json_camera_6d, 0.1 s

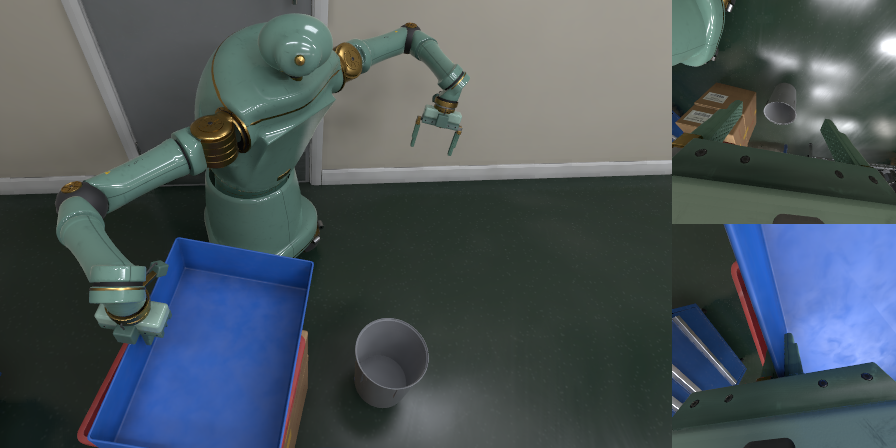R -372 222 826, -15 61 78, 98 18 4, 4. L 303 -244 1340, -19 84 50, 97 24 -3, 110. Camera 1582, 6 -63 -77
{"right": {"position": [-0.372, 0.222, 0.826], "rotation": [0.115, -0.771, 0.627, 0.983, 0.181, 0.043], "gripper": 0.004}, "left": {"position": [0.303, -0.244, 1.340], "rotation": [0.147, -0.483, 0.863, 0.970, 0.242, -0.030], "gripper": 0.110}}

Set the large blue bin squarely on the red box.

{"right": {"position": [-0.409, 0.235, 0.817], "rotation": [0.141, -0.765, 0.629, 0.983, 0.185, 0.004], "gripper": 0.000}, "left": {"position": [0.303, -0.244, 1.341], "rotation": [0.147, -0.483, 0.863, 0.970, 0.242, -0.030], "gripper": 0.110}}
